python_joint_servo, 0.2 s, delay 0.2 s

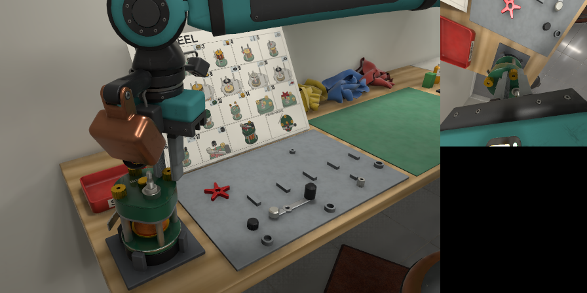R joints -22 17 78 0 84 -64, 778 291 136, 0 0 -100, -100 7 0, 18. Camera 579 667 409, 26 -83 -49, -96 -29 -2
arm.servo_j([-0.386, 0.302, 1.366, 0.000, 1.469, -1.115])
arm.gripper.move(0.018)

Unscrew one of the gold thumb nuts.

arm.servo_j([-0.385, 0.304, 1.364, 0.000, 1.472, -2.166])
arm.gripper.move(0.000)
